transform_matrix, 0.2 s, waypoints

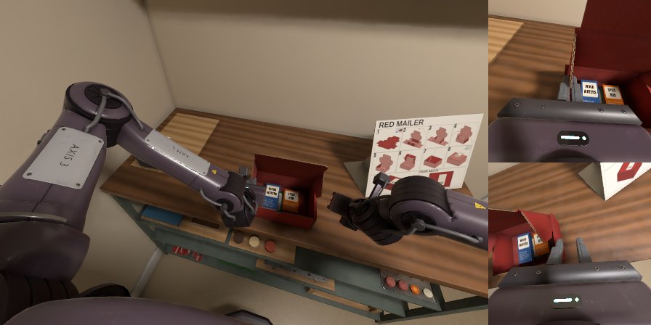R 498 -172 1028, 65 1 -76, -13 -98 -13, 26. L 537 108 991, 88 3 -48, 4 -100 1, 2. Base. Head 16 47. Camera 132 21 1532, 65 19 -73, 27 -96 0
right matrix: 0.748 -0.134 0.650 0.498 -0.188 -0.982 0.014 -0.172 0.637 -0.132 -0.760 1.028; gripper: 0.026
left matrix: 0.477 0.042 0.878 0.537 0.030 -0.999 0.031 0.108 0.879 0.012 -0.477 0.991; gripper: 0.002
base: 0.000 0.000 0.000
head: 0.278 0.820

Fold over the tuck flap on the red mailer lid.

right matrix: 0.703 -0.388 0.596 0.518 -0.507 -0.861 0.038 -0.180 0.499 -0.329 -0.802 1.052; gripper: 0.046
left matrix: 0.481 0.040 0.876 0.537 0.031 -0.999 0.028 0.107 0.876 0.014 -0.482 0.990; gripper: 0.000
head: 0.276 0.821
